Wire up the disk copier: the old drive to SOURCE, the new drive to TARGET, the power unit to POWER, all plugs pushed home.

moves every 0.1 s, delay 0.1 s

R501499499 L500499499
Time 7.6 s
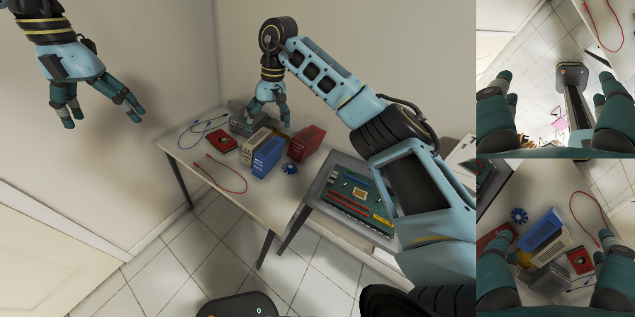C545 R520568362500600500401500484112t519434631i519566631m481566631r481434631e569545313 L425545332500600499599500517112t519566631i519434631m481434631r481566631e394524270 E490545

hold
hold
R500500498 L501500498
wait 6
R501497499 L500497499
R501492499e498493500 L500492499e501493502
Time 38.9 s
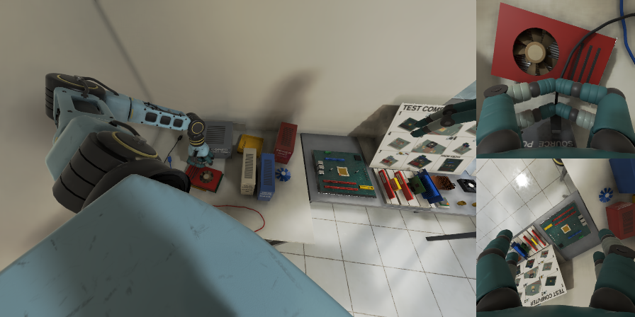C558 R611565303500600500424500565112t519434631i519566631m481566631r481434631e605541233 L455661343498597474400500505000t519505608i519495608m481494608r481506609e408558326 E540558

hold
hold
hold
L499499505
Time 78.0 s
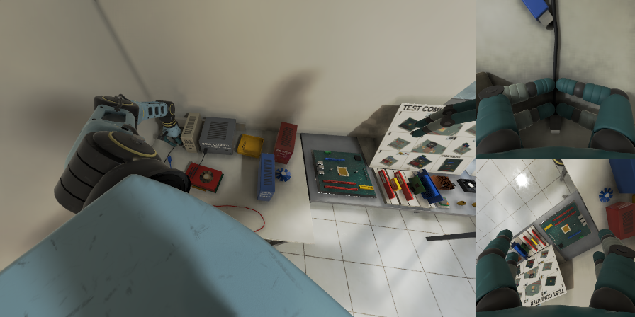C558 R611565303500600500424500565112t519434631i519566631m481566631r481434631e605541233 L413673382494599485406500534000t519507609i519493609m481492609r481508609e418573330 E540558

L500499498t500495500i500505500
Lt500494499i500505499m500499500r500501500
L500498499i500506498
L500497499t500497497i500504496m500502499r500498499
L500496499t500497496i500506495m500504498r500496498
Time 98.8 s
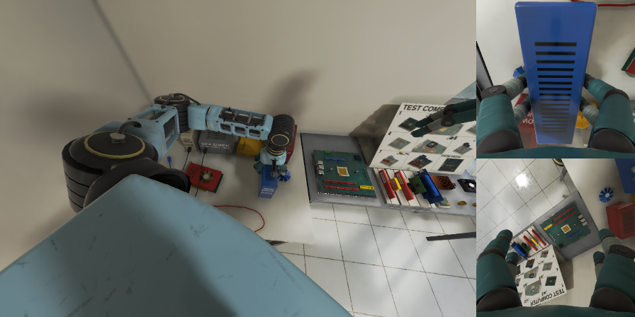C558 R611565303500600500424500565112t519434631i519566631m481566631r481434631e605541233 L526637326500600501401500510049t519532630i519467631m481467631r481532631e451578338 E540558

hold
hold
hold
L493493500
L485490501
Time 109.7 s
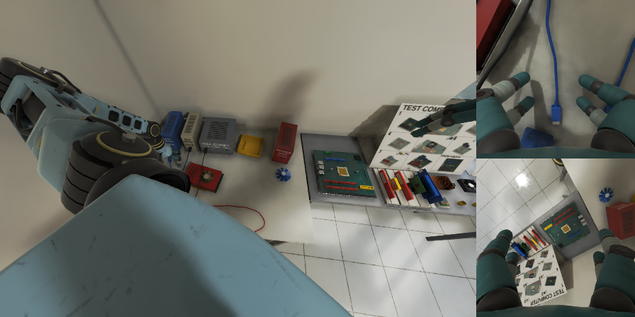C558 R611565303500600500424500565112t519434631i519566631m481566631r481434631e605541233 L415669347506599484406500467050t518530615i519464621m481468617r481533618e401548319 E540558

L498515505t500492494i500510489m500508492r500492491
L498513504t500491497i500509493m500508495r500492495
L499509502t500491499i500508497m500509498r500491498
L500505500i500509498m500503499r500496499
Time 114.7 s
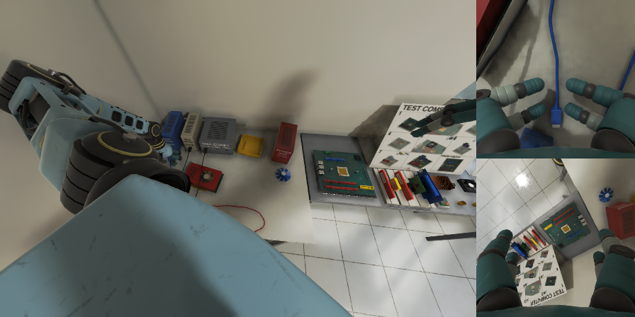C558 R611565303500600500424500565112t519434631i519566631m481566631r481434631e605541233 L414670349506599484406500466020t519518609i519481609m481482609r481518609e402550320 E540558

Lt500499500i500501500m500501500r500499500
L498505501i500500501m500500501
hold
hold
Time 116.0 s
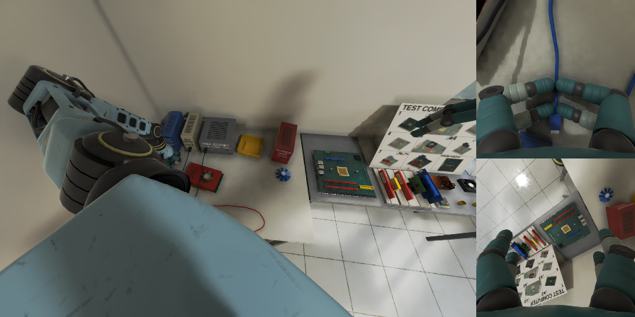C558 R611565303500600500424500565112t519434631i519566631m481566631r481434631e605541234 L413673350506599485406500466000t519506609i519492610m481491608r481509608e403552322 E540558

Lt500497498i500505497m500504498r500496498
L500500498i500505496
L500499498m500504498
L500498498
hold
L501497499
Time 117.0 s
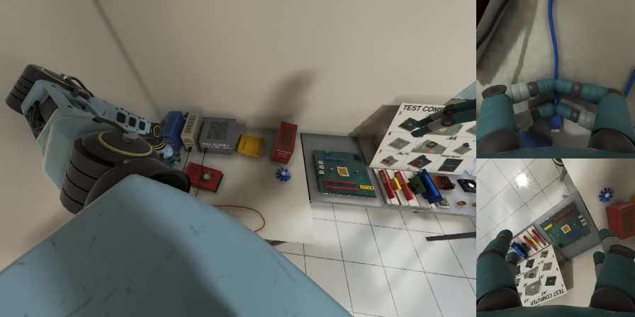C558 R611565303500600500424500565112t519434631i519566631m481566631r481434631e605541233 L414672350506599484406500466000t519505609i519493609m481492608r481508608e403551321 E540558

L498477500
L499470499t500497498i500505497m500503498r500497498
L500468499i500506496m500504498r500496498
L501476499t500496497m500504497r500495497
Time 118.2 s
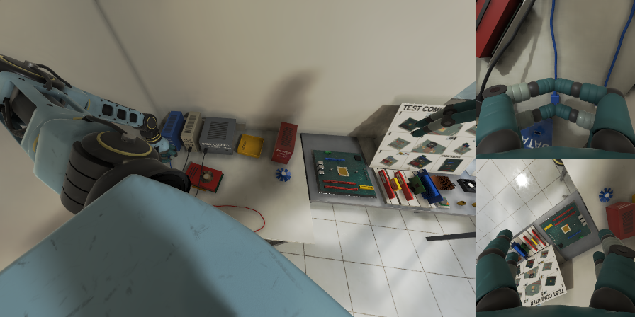C558 R611565303500600500424500565112t519434631i519566631m481566631r481434631e605541233 L413661350506599485406500466000t519504609i519494609m481494607r481505608e399544316 E540558

L502528498t500511500i500489500m500489501r500511501
L501528499t500507501i500494500m500494501r500506501
L500524500t500508501i500492501m500492501r500508501
L499518500
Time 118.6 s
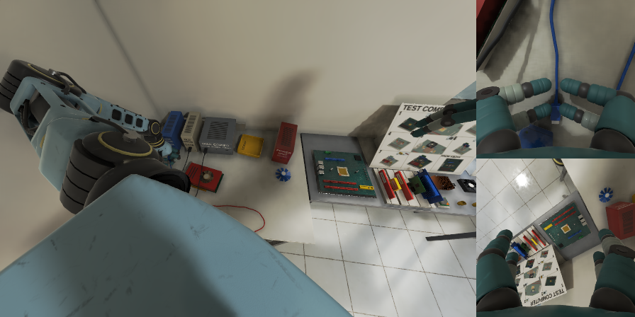C558 R611565303500600500424500565112t519434631i519566631m481566631r481434631e605541233 L414670350506599484406500466011t519514609i519487609m481487609r481513609e402550320 E540558

L500511500
hold
hold
hold
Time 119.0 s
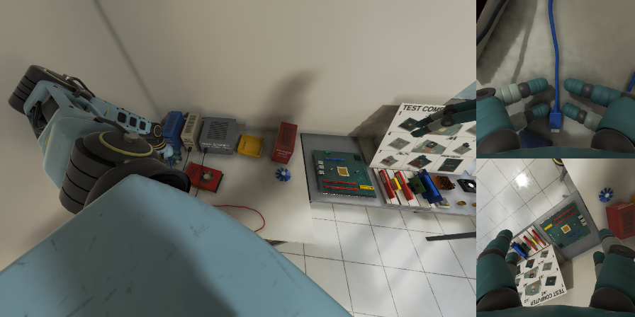C558 R611565303500600500424500565112t519434631i519566631m481566631r481434631e605541234 L413673350506599485406500466017t519517609i519484609m481484608r481516608e403552322 E540558

Lm500499501r500501501
hold
hold
L499501500m500498502r500501502
L498501501
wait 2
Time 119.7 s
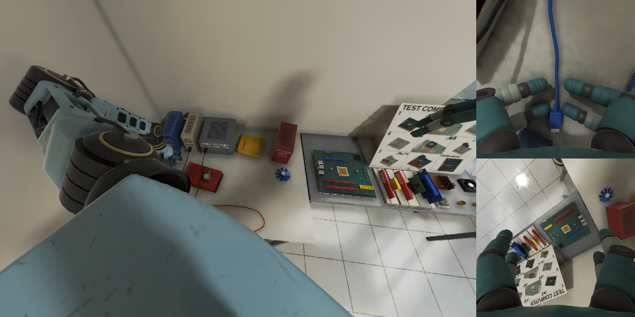C558 R611565303500600500424500565112t519434631i519566631m481566631r481434631e605541234 L413673351506599485406500466017t519517609i519484609m481484608r481516608e403553322 E540558

Lm500498502r500502502
hold
Lt500495500i500505500m500504501r500496501
hold
Lt500495500i500505500m500504501r500496501
Lt500495500i500505500m500504501r500496501
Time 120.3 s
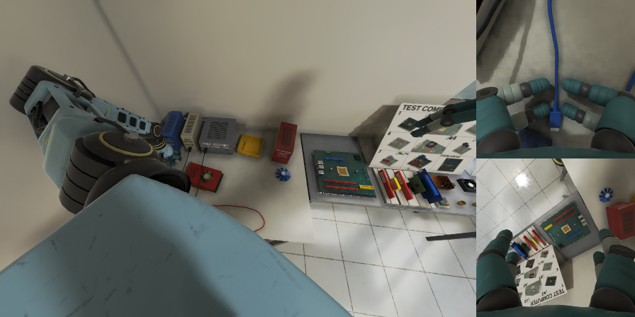C558 R611565303500600500424500565112t519434631i519566631m481566631r481434631e605541234 L413673351506599485406500466009t519513609i519487609m481487608r481513608e403553322 E540558

L500501499t500495500i500505500m500504501r500496501
Lt500495500i500505500m500504501r500496501
Lt500495500i500505500m500504501r500496501
Lt500500499i500501499m500500501r500500501
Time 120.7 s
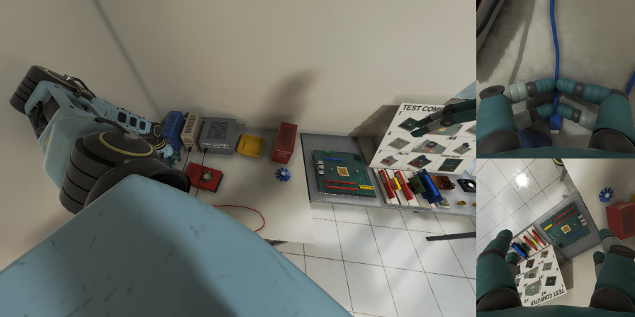C558 R611565303500600500424500565112t519434631i519566631m481566631r481434631e605541234 L413673351506599485406500466000t519507609i519493609m481491608r481508608e403553322 E540558

Lt500497498i500505497m500504498r500496498
L501500499i500505496
L501499499m500504498
L500498499
L500497499
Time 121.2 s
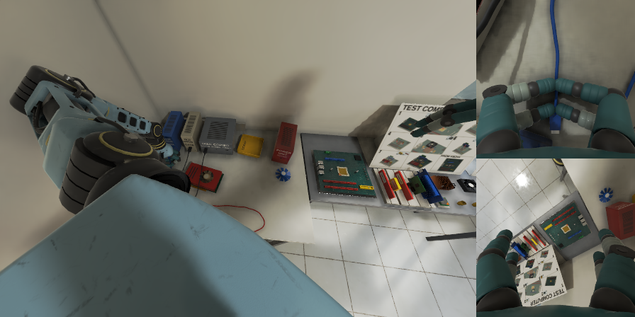C558 R611565303500600500424500565112t519434631i519566631m481566631r481434631e605541234 L413673351506599485406500466000t519506609i519494609m481492608r481508608e403552322 E540558

Lr500496498
hold
hold
hold
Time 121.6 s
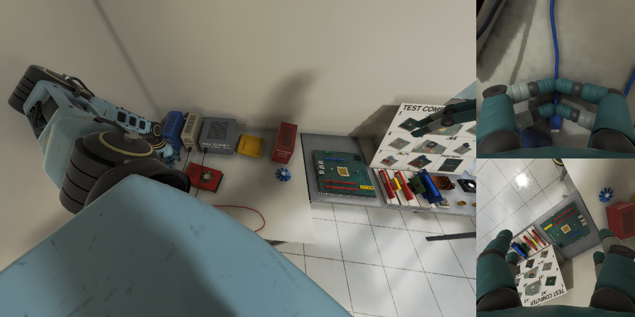C558 R611565303500600500424500565112t519434631i519566631m481566631r481434631e605541233 L413672351506599485406500466000t519506609i519494609m481492609r481507609e403552321 E540558

hold
L500498499
hold
L500497499
L500496498
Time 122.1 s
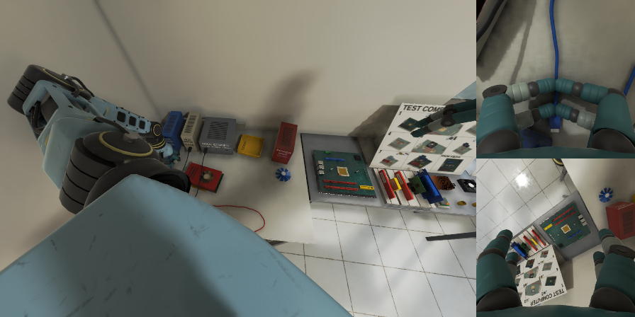C558 R611565303500600500424500565112t519434631i519566631m481566631r481434631e605541233 L413672351506599484406500466000t519506609i519494609m481493608r481506608e403552321 E540558

L500495498t500497498i500505497m500504498r500497498
L500491498i500506496m500504497r500496497
L501487498t500496498m500505497
L501480499t500496497i500507495m500505496r500495496
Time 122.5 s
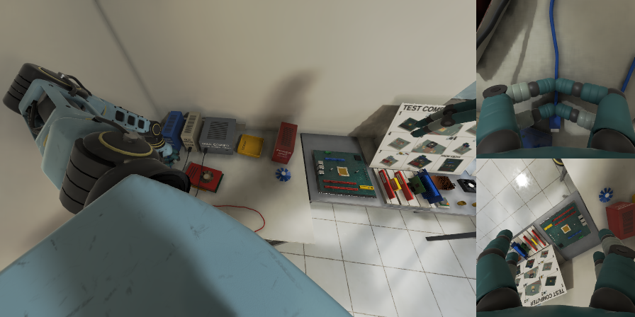C558 R611565303500600500424500565112t519434631i519566631m481566631r481434631e605541233 L413670351506599484406500466000t519506609i519494609m481493608r481506608e402550320 E540558

L501475500m500506496r500494496
L501475500t500495496i500508494m500506495e491488489
L501479499m500507495r500493495
L500486499i500509493m500508494
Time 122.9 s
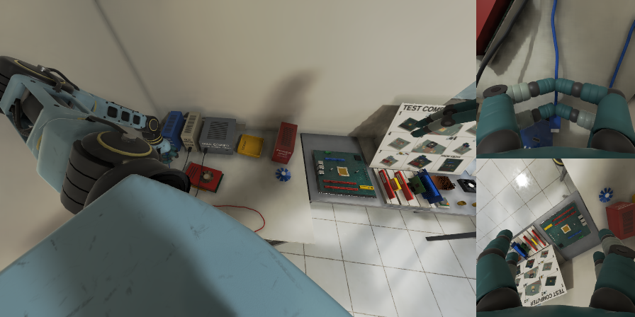C558 R611565303500600500424500565112t519434631i519566631m481566631r481434631e605541233 L413663351506599485406500466000t519505608i519494609m481493608r481506608e400546317 E540558

L500493499t500494496r500492494
L500497499i500510492m500509493r500491493
Lt500494495
Lt500494495i500511491m500510492r500490492
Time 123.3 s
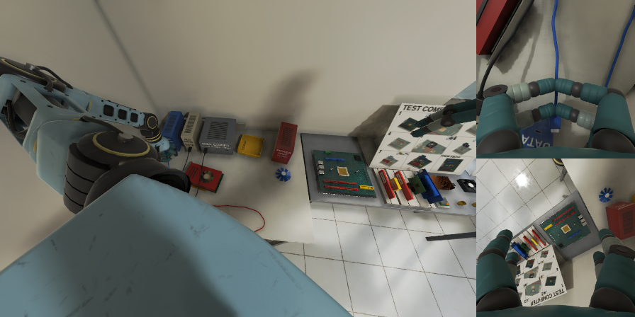C558 R611565303500600500424500565112t519434631i519566631m481566631r481434631e605541233 L413661351506599484406500466000t519505608i519495609m481493608r481506608e399545316 E540558

Lt500493495
L501498498t500493494i500512490m500511491r500489491
L504493495500502500500
L509486491500504500500t500492494i500513489m500512490r500488490
L516475485500507500500t500492494
L523466481500509500500t500492493i500514488m500513489r500487489
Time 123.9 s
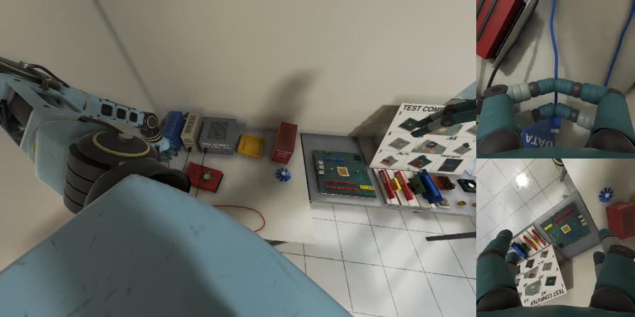C558 R611565303500600500424500565112t519434631i519566631m481566631r481434631e606541233 L415659350505599484405500468000t519505608i519495609m481493608r481506608e399544315 E540558

L530460477500511500500t500491493
L536458474500513500500i500514487m500514488r500486488
L544464475500514500500t500491492i500515486m500514487r500486487
L552471478499516500500m500515487r500485487
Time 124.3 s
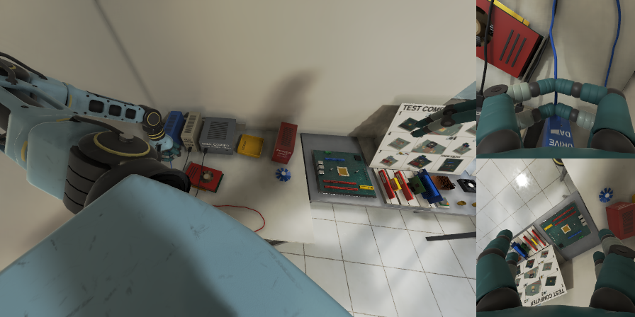C558 R611565303500600500424500565112t519434631i519566631m481566631r481434631e605541234 L426646342503599484402500481000t519505608i519495608m481493608r481506608e396535308 E540558

L561482480499516500500t500490492m500515486r500485486
L568491480499516499500t500490492i500516485
L572499481500516499500t500490491i500516484m500516485r500484485
L573504483500516499500
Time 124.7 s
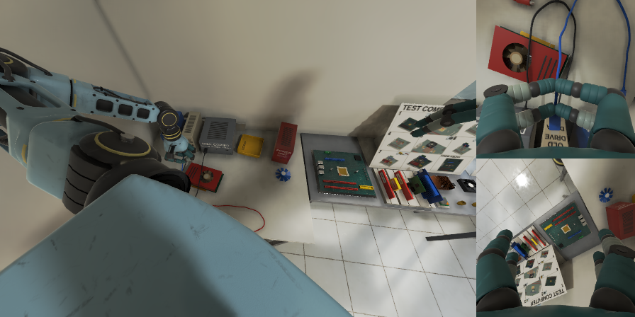C558 R611565303500600500424500565112t519434631i519566631m481566631r481434631e605541234 L445642337500599483400500499000t519505608i519495608m481493608r481506608e398538313 E540558

L573505485500516499500
L573505487500516499500
L574503488500516500500
L576502489501516500500
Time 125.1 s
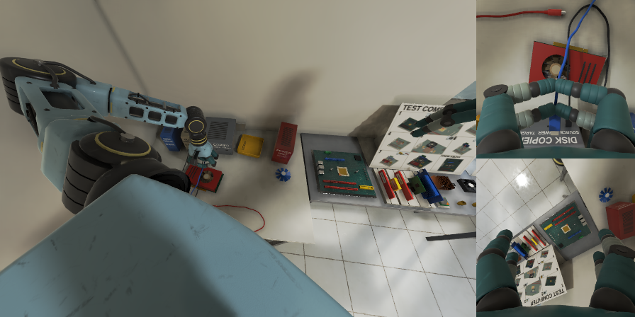C558 R611565303500600500424500565112t519434631i519566631m481566631r481434631e605541233 L467644333497599483401500516000t519505607i519495608m481493608r481506608e406552324 E540558

L576502489501515500500e551547535
L576504489501515499500e558543532
L576504487500516499500
L575504485500516499500
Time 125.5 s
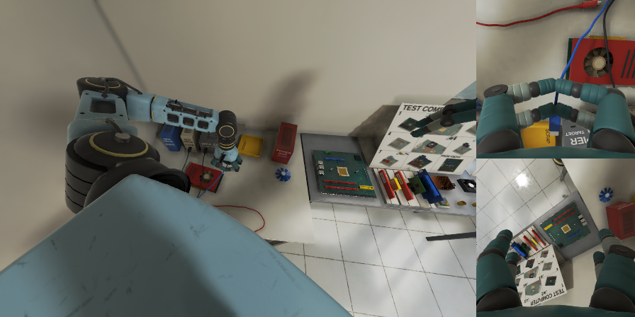C558 R611565303500600500424500565112t519434631i519566631m481566631r481434631e605541233 L491645330494599484405500532000t519505607i519495608m481493608r481506608e422566335 E540558

L571503485501515499500
L563503487501513499500
L550502490501510499500
L537501493501508499500
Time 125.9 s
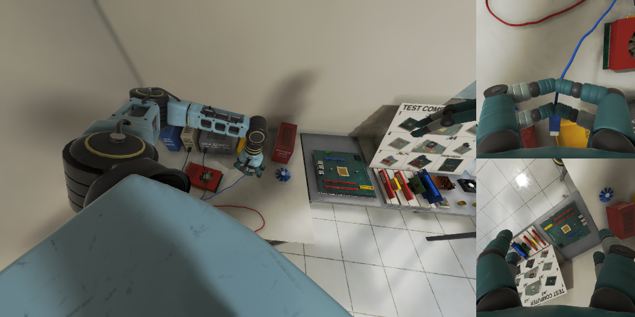C558 R611565303500600500424500565112t519434631i519566631m481566631r481434631e605541233 L511646326492599485411500546000t519505607i519495608m481493608r481506608e441575339 E540558

L522500496
hold
hold
L501500499500500500500
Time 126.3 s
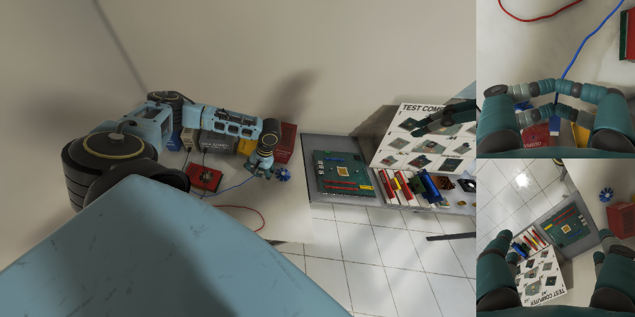C558 R611565303500600500424500565112t519434631i519566631m481566631r481434631e605541233 L516646325492599486413500550000t519505607i519495608m481493608r481506608e447577339 E540558

hold
hold
hold
L499499499
hold
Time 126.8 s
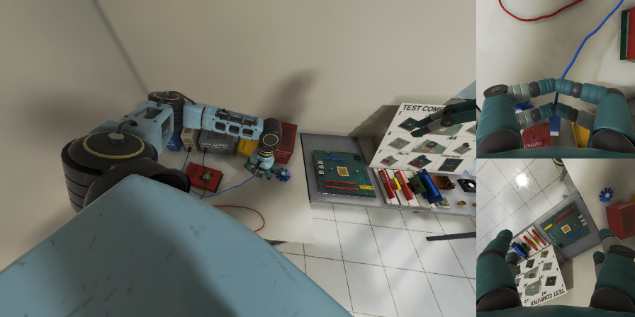C558 R611565303500600500424500565112t519434631i519566631m481566631r481434631e605541233 L517647325492599486413500549000t519505607i519495608m481493608r481506608e447577339 E540558

L494500501500498500500
L485503504499495500500
L471507509498490500500
L457510513496485501500
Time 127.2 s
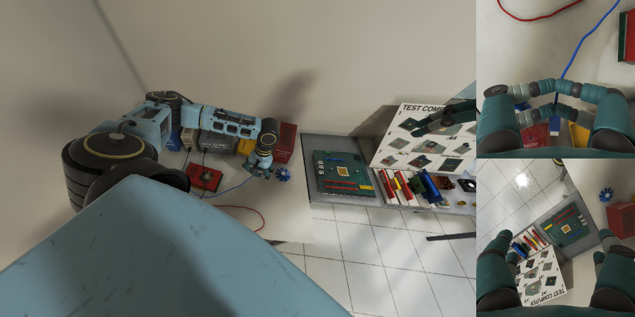C558 R611565303500600500424500565112t519434631i519566631m481566631r481434631e605541233 L513647327492598485411500546000t519505607i519495608m481493608r481506608e443576339 E540558

L445513516496481501500
L438514518495479502500
L436516519495478502500
L438516520495478502500
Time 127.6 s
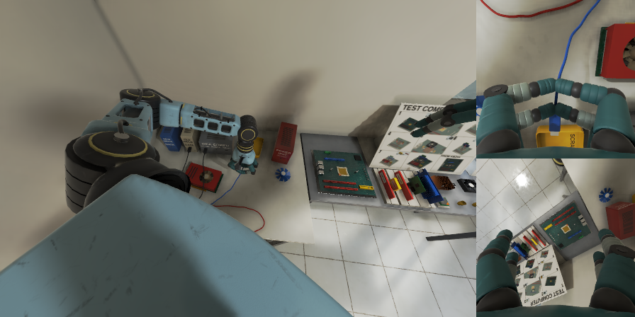C558 R611565303500600500424500565112t519434631i519566631m481566631r481434631e605541233 L496652332495597478403501526000t519505607i519495608m481493608r481506608e428572336 E540558

L448516521496481502500
L462514521497487501500
L477512521499492501500
L488511521
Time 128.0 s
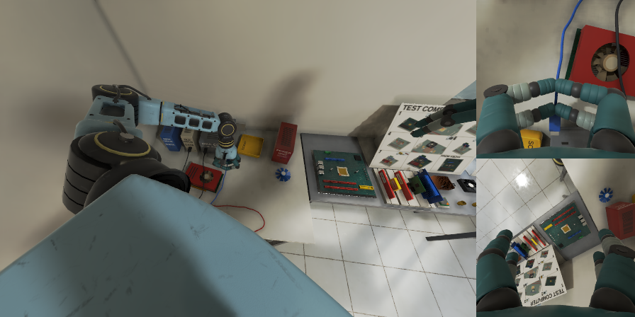C558 R611565303500600500424500565112t519434631i519566631m481566631r481434631e605541233 L483657338498596474400500509000t519505607i519495608m481493608r481506608e420568333 E540558

L495508517
hold
hold
hold
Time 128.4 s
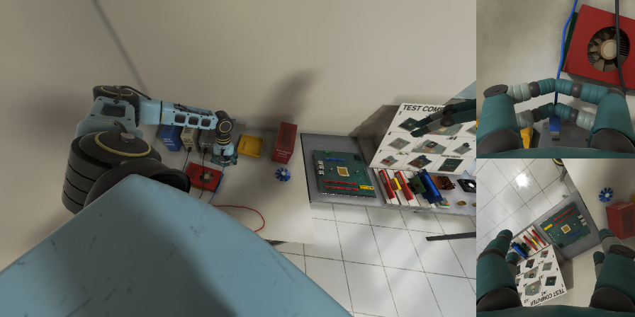C558 R611565303500600500424500565112t519434631i519566631m481566631r481434631e605541233 L481659343498596474400500508000t519505607i519495608m481493608r481506608e421568333 E540558

hold
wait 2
L500502502
L500504505
L499504508
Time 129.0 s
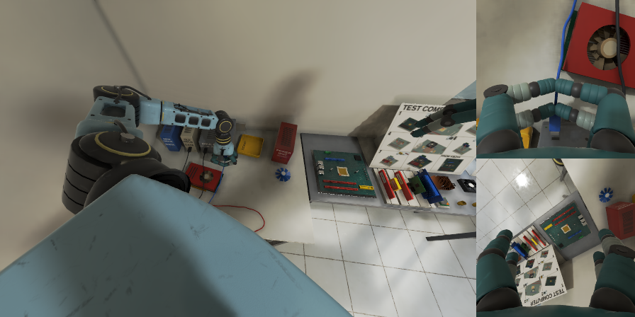C558 R611565303500600500424500565112t519434631i519566631m481566631r481434631e605541233 L481659343498597474400500508000t519505607i519495608m481493608r481506608e421569333 E540558

L500504508
L500502506
L500502504
hold
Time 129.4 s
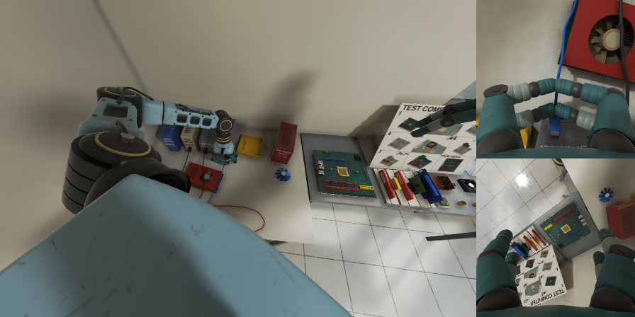C558 R611565303500600500424500565112t519434631i519566631m481566631r481434631e605541233 L481660346498596474400500508000t519505607i519495608m481493608r481506608e422570333 E540558

hold
hold
L499500500
L499501501
L500501502
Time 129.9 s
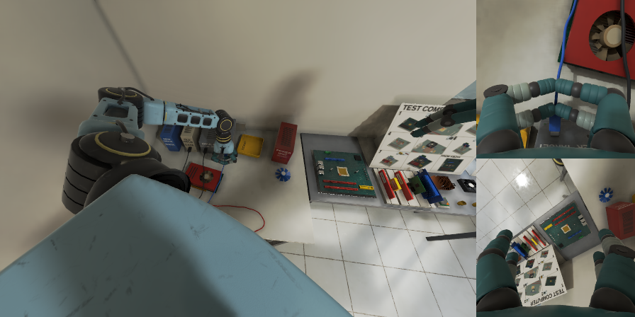C558 R611565303500600500424500565112t519434631i519566631m481566631r481434631e605541233 L481661347498597474400500508000t519505607i519495608m481493608r481506608e422570333 E540558

L500500503
L500500503
L500500503
L501500503
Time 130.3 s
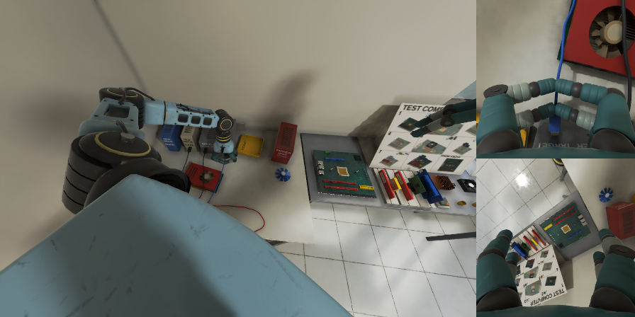C558 R611565303500600500424500565112t519434631i519566631m481566631r481434631e605541233 L481661348498596474400500508000t519505607i519495608m481493608r481506608e423570333 E540558

L501500504
hold
hold
hold
